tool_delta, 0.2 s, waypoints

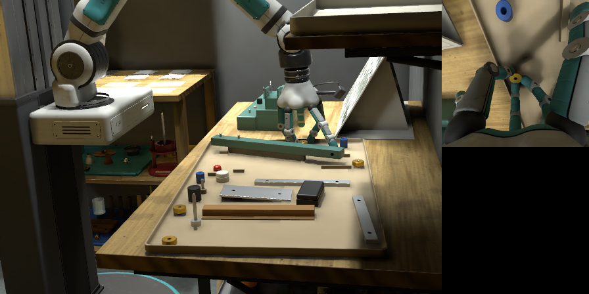R 174 419 1423, 7 100 2, -97 7 -21, 18, tips 0 -16 145, 108 -35 133, 11 15 146, -10 14 146, -109 -35 133. Base. Camera 438, -2 29 96, 100 6 0

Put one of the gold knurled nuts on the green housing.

R500500496500500500485t500520487i494502505m489484488r512484488l506502505 B500500500
